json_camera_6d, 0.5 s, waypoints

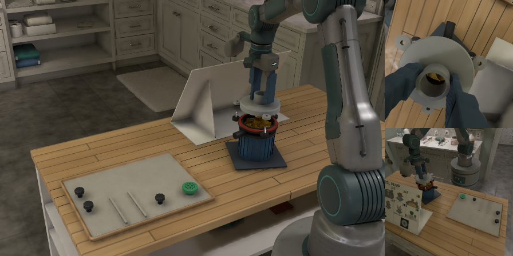R 201 -102 1429, -3 88 47, -59 -40 70, 43. Camera 805, 2 -88 -48
{"arm": {"position": [0.201, -0.102, 1.429], "rotation": [-0.803, 0.263, -0.534, -0.595, -0.395, 0.700], "gripper": 0.043}}

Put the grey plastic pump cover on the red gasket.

{"arm": {"position": [0.200, -0.088, 1.436], "rotation": [-0.802, 0.271, -0.532, -0.597, -0.395, 0.698], "gripper": 0.034}}
